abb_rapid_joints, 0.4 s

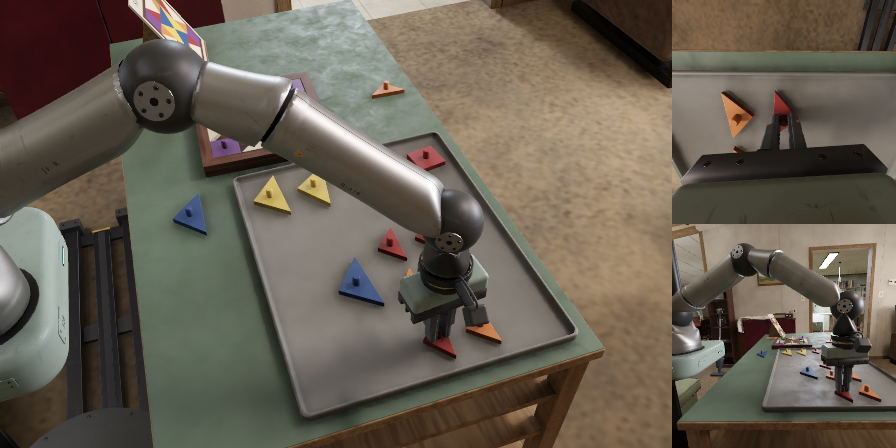R joints 9 58 -17 68 18 56 56, 662 -204 30, 0 0 -100, -100 -10 0, 11. Torso joints 484. Base. Camera 395 -687 800, 18 68 -71, 95 -29 -5
MoveAbsJ [8.7,58.2,-17.4,68.1,17.7,56.4,56.4], vmax, fine, tool0;
g_MoveTo 11.0;
Set_torso [484.2];
Set_base [0.0,0.0,0.0];

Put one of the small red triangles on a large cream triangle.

MoveAbsJ [8.4,56.0,-17.9,67.9,17.2,58.8,56.7], vmax, fine, tool0;
g_MoveTo 0.0;
